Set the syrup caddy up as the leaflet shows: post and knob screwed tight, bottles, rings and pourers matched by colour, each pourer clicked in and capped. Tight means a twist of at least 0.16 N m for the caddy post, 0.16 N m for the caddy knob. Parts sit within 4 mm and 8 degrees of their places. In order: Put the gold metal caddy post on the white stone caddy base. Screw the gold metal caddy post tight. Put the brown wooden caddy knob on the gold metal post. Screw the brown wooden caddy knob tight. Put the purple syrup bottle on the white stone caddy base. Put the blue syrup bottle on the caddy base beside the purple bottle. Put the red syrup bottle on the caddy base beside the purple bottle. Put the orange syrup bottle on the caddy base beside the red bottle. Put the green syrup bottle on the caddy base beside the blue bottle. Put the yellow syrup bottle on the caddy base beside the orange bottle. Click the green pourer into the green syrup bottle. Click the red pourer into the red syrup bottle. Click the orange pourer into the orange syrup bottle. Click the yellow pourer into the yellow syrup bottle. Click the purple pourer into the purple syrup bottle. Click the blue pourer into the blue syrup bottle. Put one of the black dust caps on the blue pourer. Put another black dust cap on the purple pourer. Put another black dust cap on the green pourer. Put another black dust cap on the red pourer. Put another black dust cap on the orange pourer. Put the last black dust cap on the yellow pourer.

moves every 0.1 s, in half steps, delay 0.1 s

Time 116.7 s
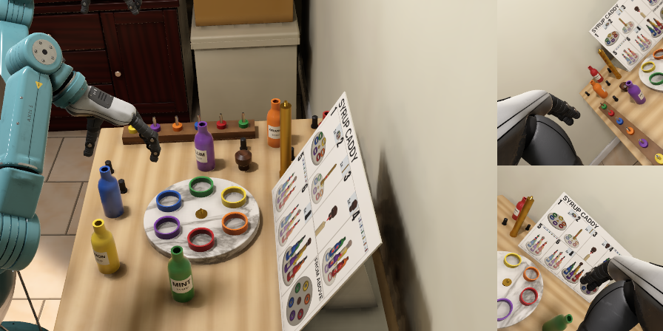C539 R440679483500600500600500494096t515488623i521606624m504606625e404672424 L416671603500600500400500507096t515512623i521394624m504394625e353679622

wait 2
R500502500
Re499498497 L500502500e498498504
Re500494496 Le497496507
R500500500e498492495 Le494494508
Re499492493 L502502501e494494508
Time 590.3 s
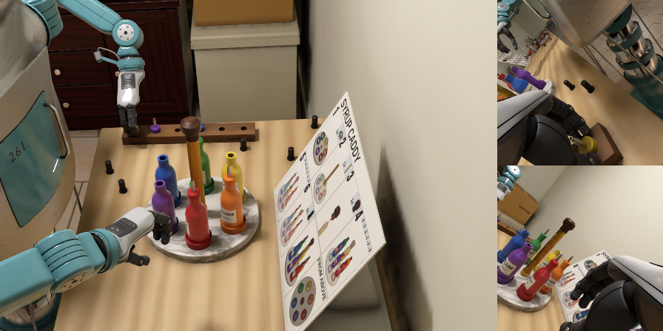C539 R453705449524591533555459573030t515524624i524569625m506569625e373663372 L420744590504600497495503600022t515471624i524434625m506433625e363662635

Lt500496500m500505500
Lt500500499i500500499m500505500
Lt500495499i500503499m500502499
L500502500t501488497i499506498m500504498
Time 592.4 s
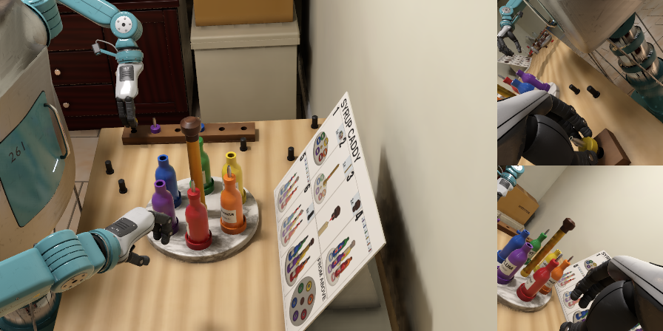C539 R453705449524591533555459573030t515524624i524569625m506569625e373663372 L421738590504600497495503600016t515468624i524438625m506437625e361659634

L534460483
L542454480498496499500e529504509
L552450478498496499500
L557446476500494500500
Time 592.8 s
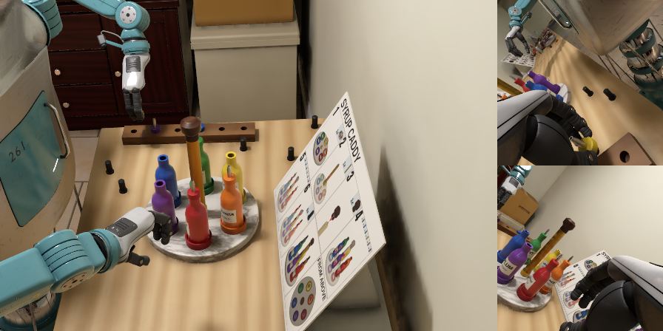C539 R453705449524591533555459573030t515524624i524569625m506569625e373662372 L427730586504600497493503600016t515468624i524438625m506437625e365659636

L563446469500494500500
L568448463500492500500e567502511
L568456457500490500500
L567462450500488500500
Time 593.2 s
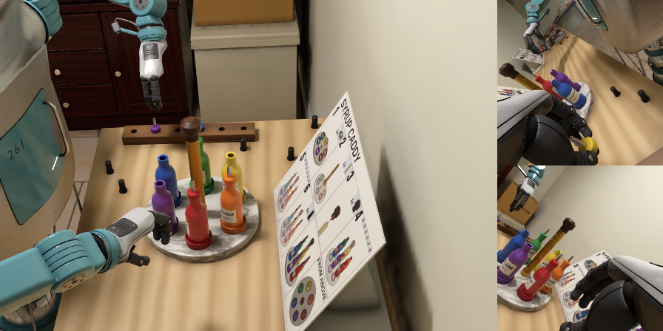C539 R453706449524591533556459573030t515524624i524569625m506569625e373662373 L440718580504600497489503599016t515468624i524438625m506437625e378659639

L566468442499486497500
L567472441499486497500
L567476441498486499500
L566476442500486500500
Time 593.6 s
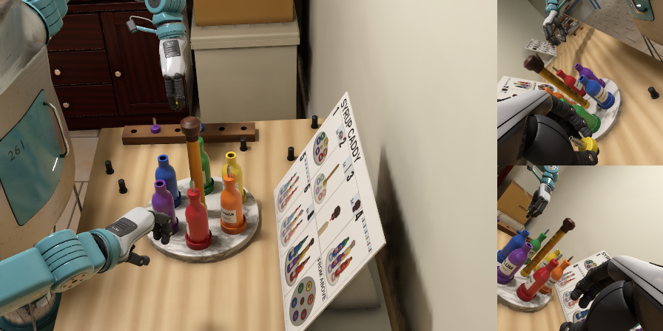C539 R453705449524591533555459573030t515524624i524569625m506569625e373662372 L454711568504600498479503598016t515468624i524438625m506437625e397656639

L566476442500484500500
L567476441499484497500
L564478442499486497500
L561478440498486499500
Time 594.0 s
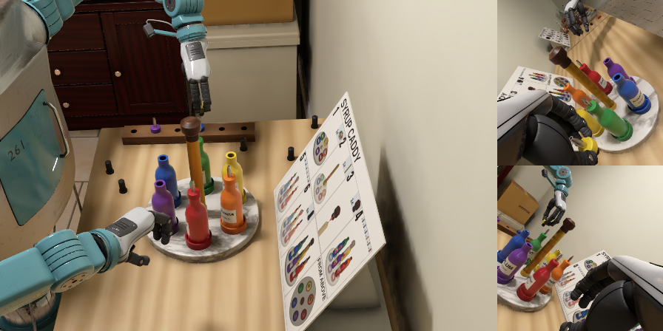C539 R453705449524591533556459573030t515524624i524569625m506569625e373662372 L469706555504600498469503595016t515468624i524438625m506437625e416653634

L552480436500486500500e574476459
L542484429501486498500
L531490424499488497500
L517498424498488499500
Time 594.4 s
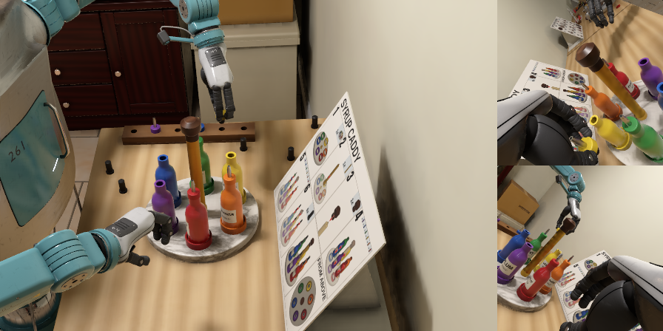C539 R453705449524591533556459573030t515524624i524569625m506569625e373662372 L481702539505600499458503591016t515468624i524438625m506437625e435647622

L511506433500490500500
L508510444500492500500
L505518465
L500526485498498499500
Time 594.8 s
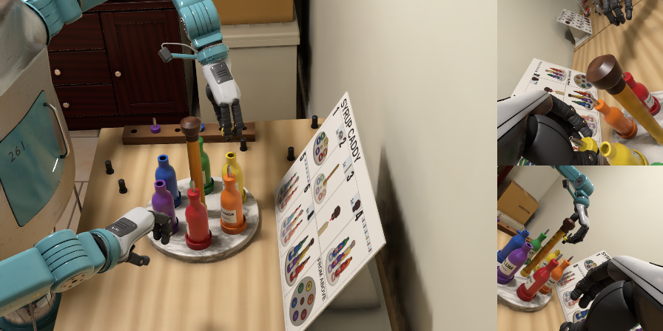C539 R453705449524591533556459573030t515524624i524569625m506569625e373662372 L483703527504600499453503588016t515468624i524438625m506437625e443646615

L500524496
L500516500
L500508500
hold
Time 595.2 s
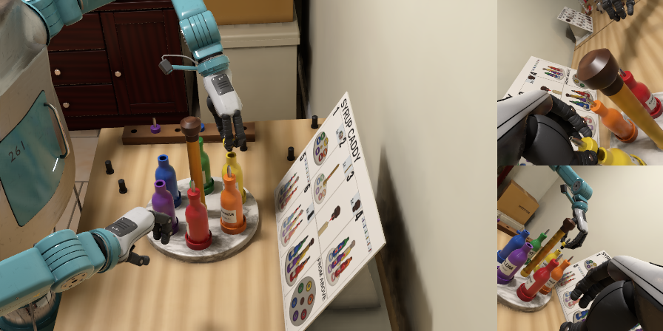C539 R453705449524591533555459573030t515524624i524569625m506569625e373662372 L483707525504600499452503588016t515468624i524438625m506437625e444648613

hold
L499502502
L501504503
L504508502499500497500
L504512502
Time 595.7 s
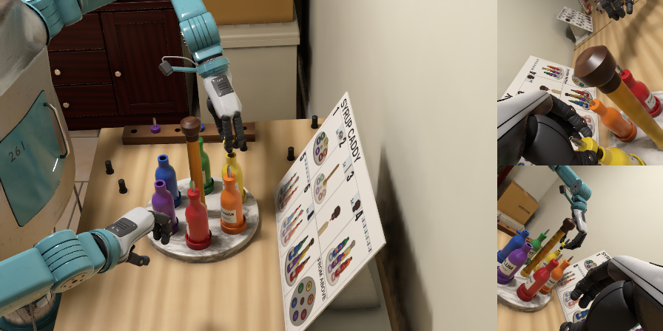C539 R453705449524591533555459573030t515524624i524569625m506569625e373662372 L483708525505600499452504588016t515468624i524438625m506437625e444648613

L501510503
L500508500
L500508500
L500508500
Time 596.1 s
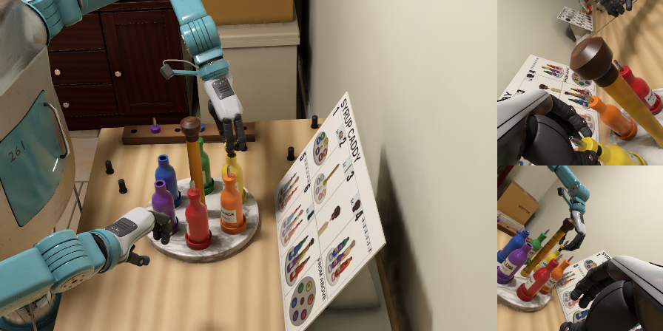C539 R453705449524591533555459573030t515524624i524569625m506569625e373662372 L483710525506600498452504588016t515468624i524438625m506437625e444649613

L500508500
L500508500
L500508500
L500510500
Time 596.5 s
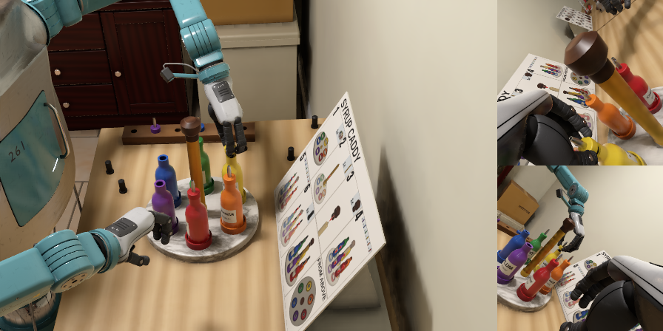C539 R453705449524591533555459573030t515524624i524569625m506569625e373662372 L483712525506600498452504588016t515468624i524438625m506437625e444650613

L500510500
L502510501
L502510501
L500510500
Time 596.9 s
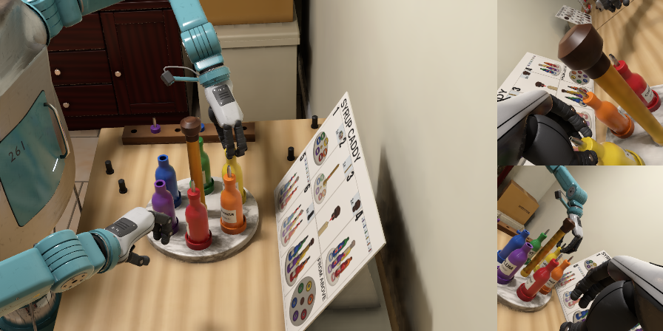C539 R453705449524591533555459573030t515524624i524569625m506569625e373662372 L483714525506600498452504588016t515468624i524438625m506437625e445651613

L499510502t502484495i498510497
L499510502
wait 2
L499508502
L499506502e501494498
L499502502
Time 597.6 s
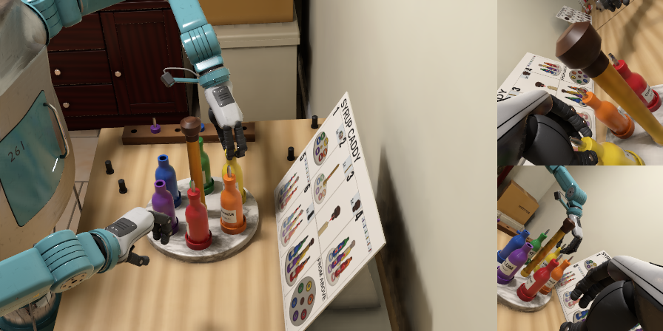C539 R453705449524591533555459573030t515524624i524569625m506569625e373662372 L483714525506600498452505588016t515468624i524438625m506437625e445651613

L499500502
L500498500
L500496500
L500494500
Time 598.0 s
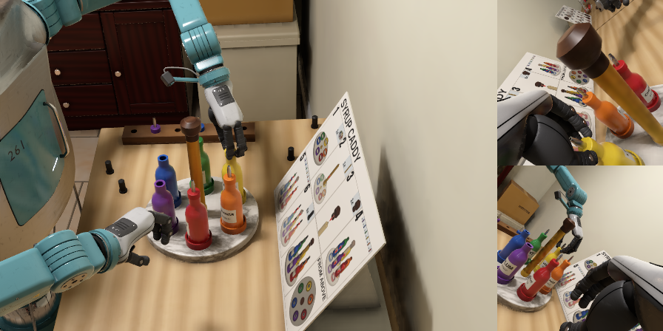C539 R453705449524591533556459573030t515524624i524569625m506569625e373662372 L483714525506600498452504588016t515468624i524438625m506437625e445650613

L500492500
L500494500
hold
hold
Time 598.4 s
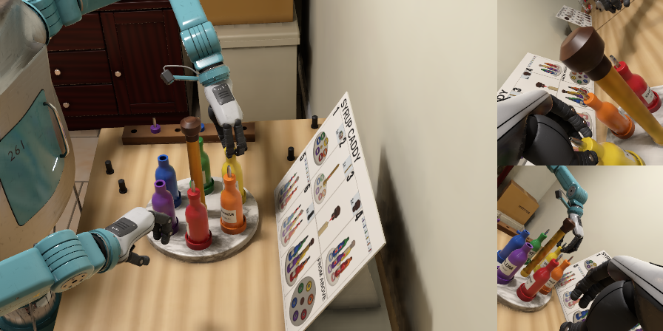C539 R453705449524591533555459573030t515524624i524569625m506569625e373662372 L483713525506600498452504588016t516468624i524438625m506437625e444650613

L500502500
L500506500t501487497i498507498m500506498
Lt500496499i499502499m500502499
Lt500501500i500499500m500499500
Lm500499500
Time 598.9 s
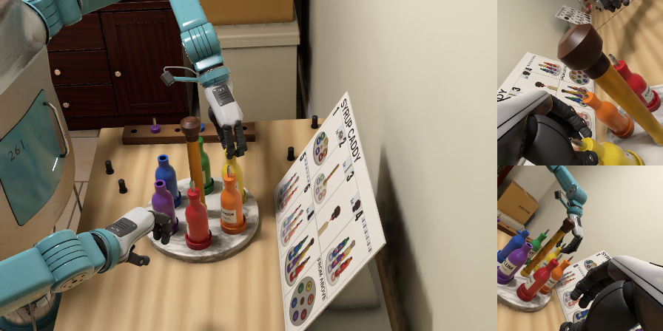C539 R453705449524591533555459573030t515524624i524569625m506569625e373662372 L483714525506600498452504588017t515469624i524438625m506437625e445650613

Lt500501500i500498500m500498500
Lt500502500i500498500m500498500
Lt500506500i500493500m500494500
Lt500511500i500488500m500489500
Lt500510500
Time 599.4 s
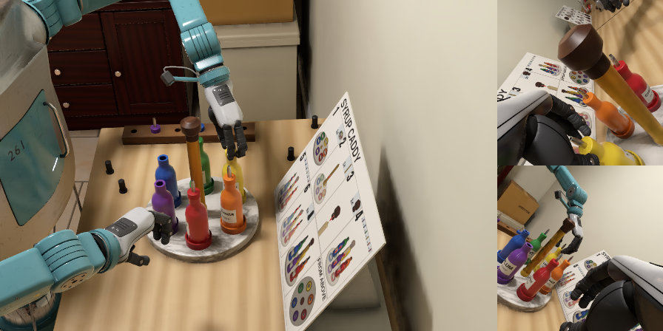C539 R453705449524591533555459573030t515524624i524569625m506569625e373662372 L483713525506600498452504588027t515474624i524432625m506432625e445650613

hold
hold
hold
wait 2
L500494500
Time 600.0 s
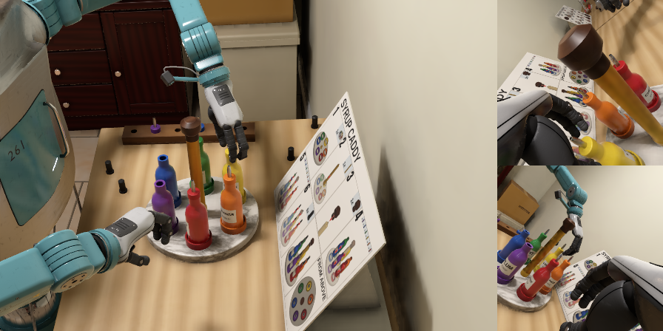C539 R453705449524591533555459573030t515524624i524569625m506569625e373662372 L483713525506600498452504588044t515482624i524424625m506423625e445650613

L500486500
L500472500
L500462500
L500452500
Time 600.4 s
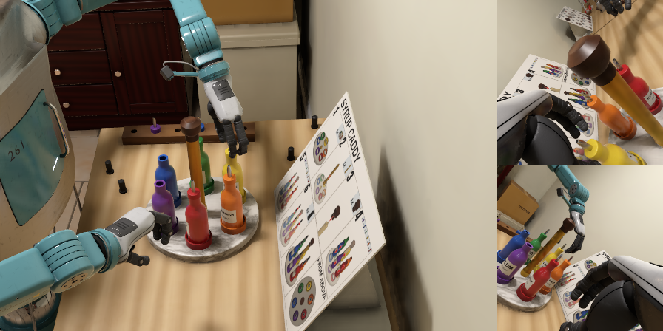C539 R453705449524591533555459573030t515524624i524569625m506569625e373662372 L483709525506600498452504588044t515482624i524424625m506423625e444649613

L497450505
L492460527499506502500
L484474554499510502500
L480488577502514501500
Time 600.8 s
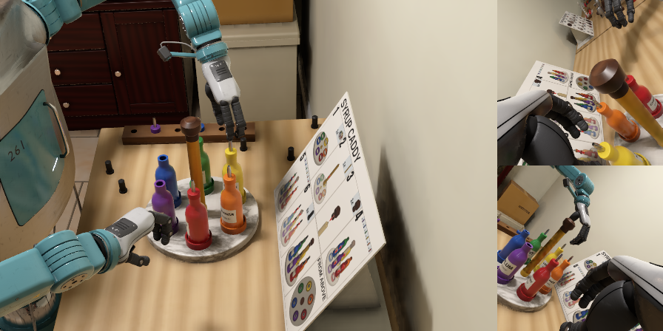C539 R453705449524591533555459572030t515524624i524569625m506569625e373662372 L482700529505600498454505589044t515482624i524424625m506423625e441646616

L475498588502518501500
L463508589502518501500
L452518584502516501500
L441526576502516501500
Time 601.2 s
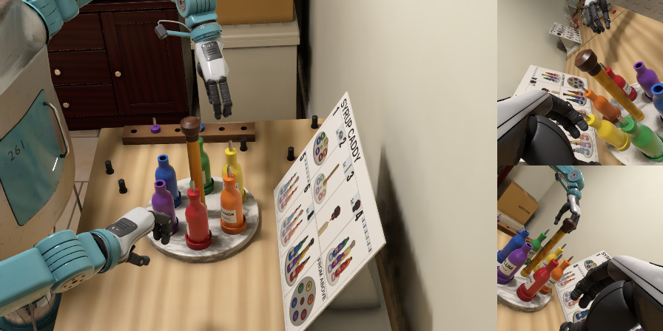C539 R453705449524591533555459573030t515524624i524569625m506569625e373662372 L474701549505600498466504594044t515482624i524424625m506423625e423651630

L433532568500516500500
L431536563501514503500
L432536561501514503500t500501500
L434536562502514501500e410520518
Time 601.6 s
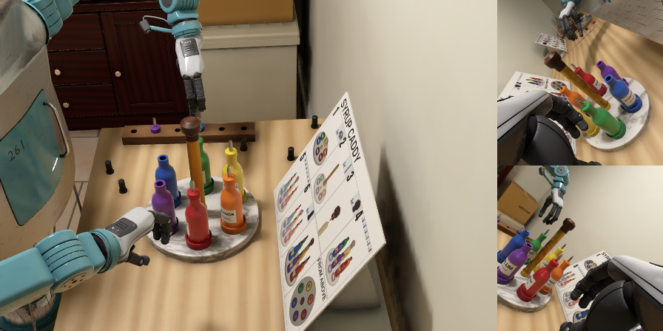C539 R453705449524591533555459573030t515524624i524569625m506569625e373662372 L462707562505600497476504597044t515482624i524424625m506423625e409654636

L432536561500514500500
L430536560500514500500e408518508
L427536559501514503500i500499500m500499500
Re499500502 L429536558501514503500e415512494
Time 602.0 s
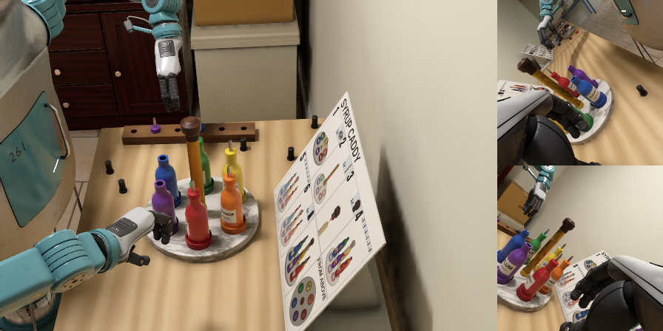C539 R453705449524591533555459573030t515524624i524569625m506569625e373663372 L447715575505600497486504599045t515483624i524424625m506423625e389657639

L436540558502512501500
L453546549500510500500
L469552539
L487548527502504501500
